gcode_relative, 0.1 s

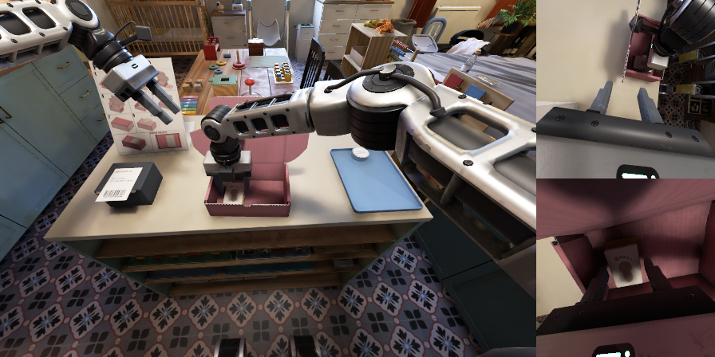R 464 84 46, 0 0 -100, -4 -100 0, 62. L 556 223 229, -9 -54 -84, -100 5 7, 45. Base. Camera 118 -2 478, 66 -2 -75, -3 -100 0

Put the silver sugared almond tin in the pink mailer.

T1 G91 G1 X-1.6 Y-8.6 Z21.1
T2 G91 G1 X0.0 Y0.0 Z0.0 A0.0 B0.0 C0.0 S45.0
